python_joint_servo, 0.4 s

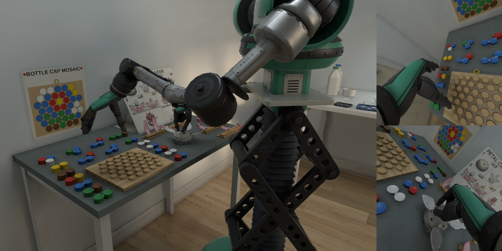R joints -38 0 4 129 -8 -47 18, 309 -261 70, 11 -1 -99, 95 -28 11, 0, tips 16 36 125, 16 58 126, 6 44 67, -10 42 59, -22 40 54. L joints 45 15 -56 85 14 -77 53, 549 15 166, 0 0 -100, -100 0 0, 96, tips 15 12 123, 21 -106 124, 4 -106 125, -13 -107 122, -28 -104 102. Torso joints 354. Base. Camera 279 882 476, 0 -95 -32, -100 0 1
right.servo_j([-0.659, 0.005, 0.077, 2.252, -0.134, -0.824, 0.314])
right.gripper.move(0.000)
right.move_thumb(0.016, 0.036, 0.125)
right.move_index(0.016, 0.058, 0.126)
right.move_middle(0.006, 0.044, 0.067)
right.move_ring(-0.010, 0.042, 0.059)
right.move_little(-0.022, 0.040, 0.054)
left.servo_j([0.782, 0.266, -0.975, 1.492, 0.244, -1.337, 0.923])
left.gripper.move(0.096)
left.move_thumb(0.015, 0.012, 0.123)
left.move_index(0.021, -0.106, 0.124)
left.move_middle(0.004, -0.106, 0.125)
left.move_ring(-0.013, -0.107, 0.122)
left.move_little(-0.028, -0.104, 0.102)
torso.move(0.354)
base.move(0.000, 0.000, 0.000)

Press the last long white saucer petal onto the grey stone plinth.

right.servo_j([-0.659, 0.051, 0.055, 2.215, -0.150, -0.796, 0.370])
right.move_thumb(0.016, 0.044, 0.122)
right.move_index(0.018, 0.050, 0.123)
right.move_middle(0.006, 0.044, 0.066)
right.move_ring(-0.010, 0.042, 0.058)
right.move_little(-0.022, 0.041, 0.053)
left.servo_j([0.781, 0.265, -0.976, 1.489, 0.243, -1.336, 0.923])
